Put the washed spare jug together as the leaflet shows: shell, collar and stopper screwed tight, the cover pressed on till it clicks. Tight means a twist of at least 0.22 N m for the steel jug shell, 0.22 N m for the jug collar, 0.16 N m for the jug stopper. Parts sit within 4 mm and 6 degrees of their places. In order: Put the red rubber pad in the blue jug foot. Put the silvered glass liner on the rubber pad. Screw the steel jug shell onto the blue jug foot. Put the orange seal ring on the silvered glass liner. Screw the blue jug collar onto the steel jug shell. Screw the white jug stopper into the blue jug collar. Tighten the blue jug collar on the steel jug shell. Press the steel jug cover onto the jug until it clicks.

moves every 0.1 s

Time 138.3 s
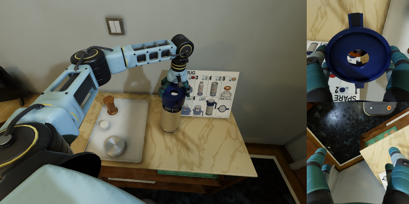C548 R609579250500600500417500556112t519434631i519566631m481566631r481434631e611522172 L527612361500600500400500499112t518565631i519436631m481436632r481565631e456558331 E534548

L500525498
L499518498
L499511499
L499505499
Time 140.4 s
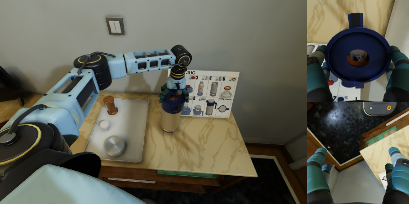C548 R609579249500600500417500556112t519434631i519566631m481566631r481434631e611522172 L527620361500600500400500499112t518565631i519436631m481436632r481565631e456562330 E534548

L499505499
L499503499
hold
L499500499
hold
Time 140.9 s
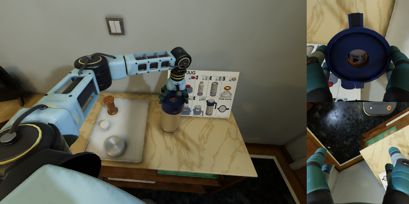C548 R609579250500600500417500556112t519434631i519566631m481566631r481434631e611522172 L527622361500600500400500499112t518565631i519436631m481436632r481566631e456562331 E534548

hold
L499501500
L499502500
L499503500
L499504500
hold
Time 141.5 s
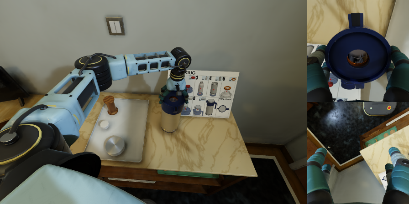C548 R609580250500600500417500556112t519434631i519566631m481566631r481434631e611522173 L527622361500600500400500499112t518565631i519436631m481436632r481566630e457562331 E534548

Lm500506502r500492503
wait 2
L498504500500507500500
L498504500500515500500
L498504500500527500500
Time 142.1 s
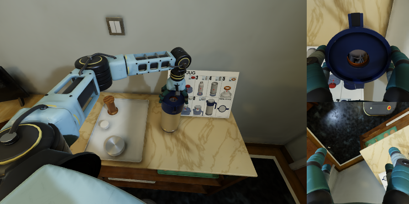C548 R609580250500600500417500556112t519434631i519566631m481566631r481434631e611522173 L527622361500600500400500509112t518565631i519436631m481436631r481566631e457562331 E534548

L498504500500536500500
L499504500500542500500
L499504500500545500500
L499504500500545500500
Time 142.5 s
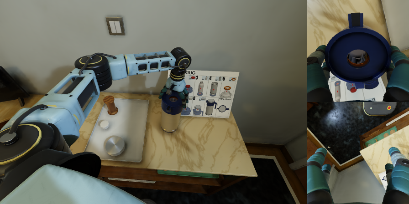C548 R609579250500600500417500556112t519434631i519566631m481566631r481434631e611522173 L527622362500600500416500554112t518565631i519436631m481436631r481566631e457562331 E534548

L499504500500545500500
L499504500500545500500e501498500
L499504500500545500500e501498500
L499504500500545500500e500496500
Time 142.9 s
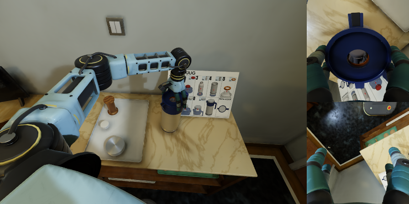C548 R609580250500600500417500556112t519434631i519566631m481566631r481434631e611522173 L527622362500600500454500589112t518565631i519436631m481436631r481566631e457562331 E534548

L499504500500545500500e501499500
L499504500500545500500
L499504500500545500500
L499504500500545500500
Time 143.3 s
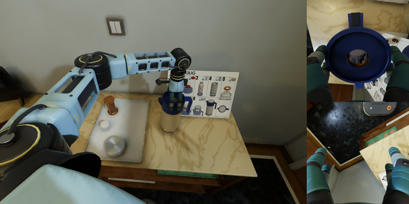C548 R609580250500600500417500556112t519434631i519566631m481566631r481434631e611522173 L527622362500600500504500600112t518565631i519436631m481436631r481566631e457561331 E534548

L499504500500545500500
L499504500500545500500
L499504500500545500500
L499504500500545500500
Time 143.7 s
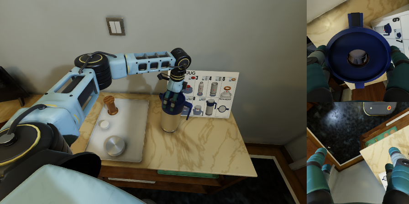C548 R609580250500600500417500556112t519434631i519566631m481566631r481434631e611522173 L528623362500600500553500585112t518565631i519436631m481436631r481566631e457561331 E534548

L499504499500545500500
L500504499500546500500
L500504499500546500500
L500504499500545500500
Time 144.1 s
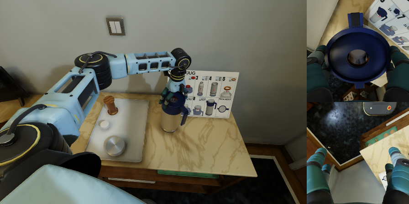C548 R609580250500600500417500556112t519434631i519566631m481566631r481434631e611522173 L528623361500600500589500546112t518565631i519436631m481435631r481566631e457561331 E534548

L499504499500545500500
L499504499500545500500
L499504499500545500500
L499504499500545500500
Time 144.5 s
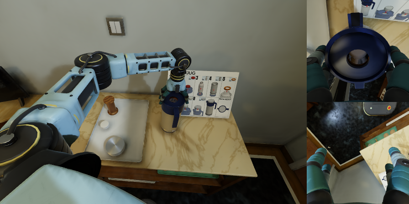C548 R609580250500600500417500556112t519434631i519566631m481566631r481434631e611523173 L528623361500600500600500496112t518565631i519436631m481435631r481566631e457561331 E534548

L499504499500545500500
L499504499500545500500
L499504499500545500500
L498504499500545500500
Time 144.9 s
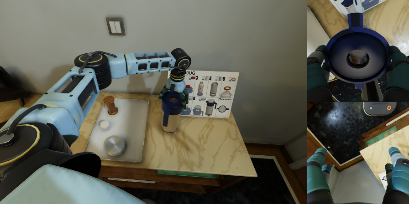C548 R609580250500600500417500556112t519434631i519566631m481566631r481434631e611523173 L528623361500600500585500447112t518564631i519436631m481435631r481566631e457561331 E534548

L498504499500544500500
L499504499500538500500
L499504499500530500500
L499504499500519500500
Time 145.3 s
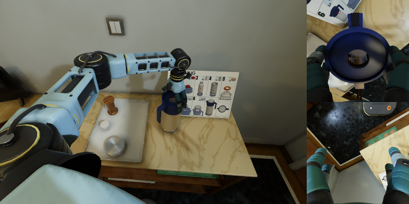C548 R609580250500600500417500556112t519434631i519566631m481566631r481434631e611523173 L527623361500600500555500417112t518564631i519436631m481435631r481566631e457561331 E534548

hold
hold
hold
hold
L498504499500506500500
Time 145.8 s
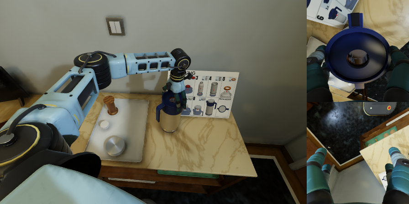C548 R609580250500600500417500556112t519434631i519566631m481566631r481434631e611523173 L527623361500600500551500414112t518564631i519436631m481435631r481566631e457561331 E534548

L499504499500513500500
L499505499500523501500
L499505499500531501500
L499505499500536501500e503499500
